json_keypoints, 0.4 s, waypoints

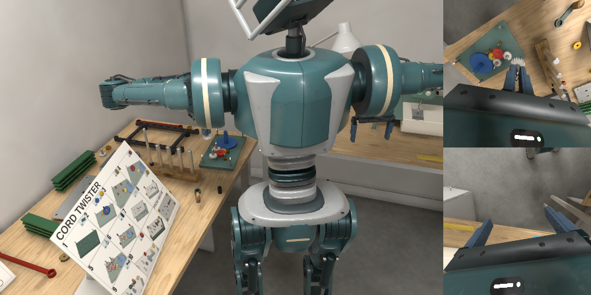R 273 -332 149, 0 0 -100, 0 100 0, 110. L 363 250 173, 1 1 -100, -47 88 0, 9. Base. Camera -817 171 869, 84 2 -55, -3 -100 -7
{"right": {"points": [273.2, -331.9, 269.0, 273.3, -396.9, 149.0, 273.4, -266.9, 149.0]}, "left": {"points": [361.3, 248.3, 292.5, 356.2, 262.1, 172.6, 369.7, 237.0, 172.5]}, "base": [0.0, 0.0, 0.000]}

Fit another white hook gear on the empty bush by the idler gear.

{"right": {"points": [273.1, -332.2, 269.4, 273.2, -397.1, 149.4, 273.2, -267.1, 149.5]}, "left": {"points": [407.6, 169.7, 242.0, 416.8, 191.2, 123.6, 431.0, 169.4, 123.6]}, "base": [-0.1, 0.0, 0.000]}
